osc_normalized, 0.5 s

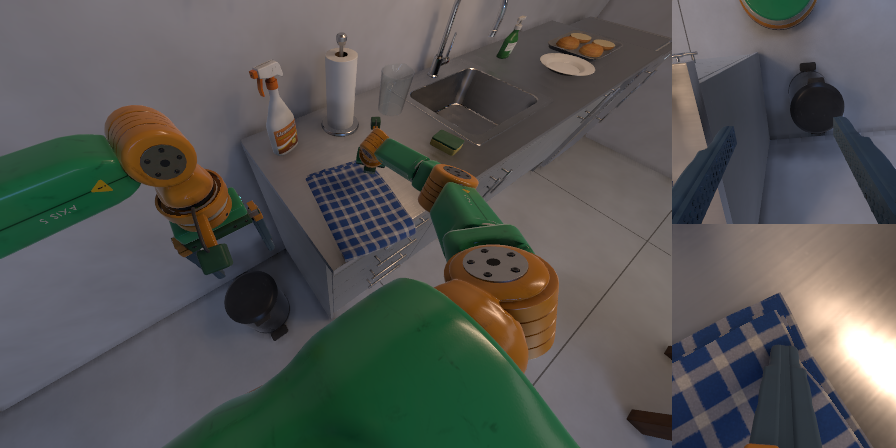R 498 -442 929, 41 -40 -82, -72 -69 -2, 0. L 329 -2 1091, 0 0 -100, 0 100 0, 80. Head -35 57. Camera 109 -41 1445, 44 -31 -84, -57 -82 0

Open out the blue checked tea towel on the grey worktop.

[0.047, 0.045, 0.081, 0.052, 0.058, -0.016, 0.02, 0.003, -0.003, -0.001, 0.000, 0.000, 0.000, -1.00, 0.000, 0.000]
